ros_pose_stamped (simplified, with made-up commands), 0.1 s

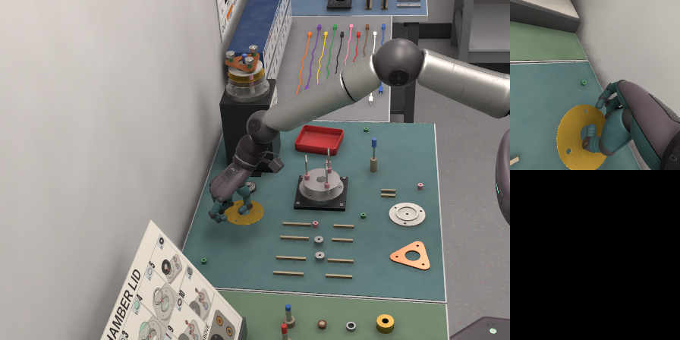R 754 140 65, 0 1 -100, 73 69 0, 18, tips 17 23 107, 18 69 108, 6 45 63, -10 43 56, -22 41 51. Base. Camera 308 1378 1180, 23 -77 -60, -97 -23 -8
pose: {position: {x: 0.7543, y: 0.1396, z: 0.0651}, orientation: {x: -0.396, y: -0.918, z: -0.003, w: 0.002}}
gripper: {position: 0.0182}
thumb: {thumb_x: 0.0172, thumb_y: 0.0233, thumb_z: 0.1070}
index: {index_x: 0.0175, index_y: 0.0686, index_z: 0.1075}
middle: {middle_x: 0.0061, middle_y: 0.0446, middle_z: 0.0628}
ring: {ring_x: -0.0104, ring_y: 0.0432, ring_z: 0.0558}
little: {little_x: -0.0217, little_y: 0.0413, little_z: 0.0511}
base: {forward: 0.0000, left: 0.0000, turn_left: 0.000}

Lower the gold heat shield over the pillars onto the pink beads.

pose: {position: {x: 0.7393, y: 0.1267, z: 0.0847}, orientation: {x: -0.446, y: -0.895, z: -0.002, w: 0.002}}
gripper: {position: 0.0030}
thumb: {thumb_x: 0.0169, thumb_y: 0.0265, thumb_z: 0.1053}
index: {index_x: 0.0181, index_y: 0.0637, index_z: 0.1066}
middle: {middle_x: 0.0061, middle_y: 0.0446, middle_z: 0.0627}
ring: {ring_x: -0.0106, ring_y: 0.0435, ring_z: 0.0554}
little: {little_x: -0.0213, little_y: 0.0413, little_z: 0.0512}
base: {forward: -0.0001, left: 0.0000, turn_left: 0.000}
